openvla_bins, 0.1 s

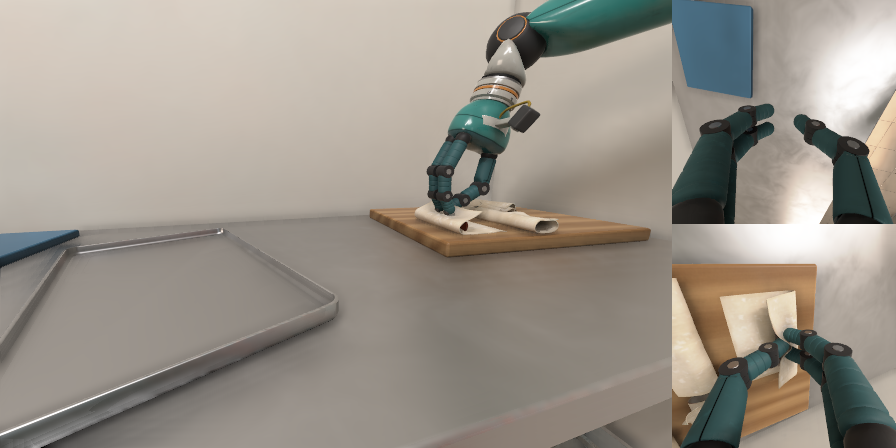R 172 -29 395, -33 94 12, -92 -29 -28, 0, tips 0 -3 145, 12 7 147, -12 7 146. L -456 -52 116, -6 93 36, 36 36 -86, 21, tips 0 20 145, 12 -19 146, -12 -19 146. Base. Head -18 12. Camera 956, 0 -98 -21

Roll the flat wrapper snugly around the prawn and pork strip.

128 128 128 128 128 128 1 128 128 128 128 128 128 128 128 128 128 128 128 128 128 128 43 128 128 128 128 128 128 128 128 128 128 128 128 128 128
